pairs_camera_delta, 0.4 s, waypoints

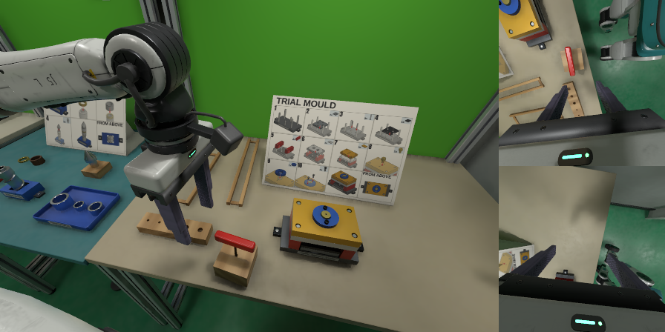R 470 111 312, 0 77 64, -22 63 -75, 128. L -97 94 367, 0 76 64, -34 61 -72, 70. Base. Camera 509, 0 -77 -64

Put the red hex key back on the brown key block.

done
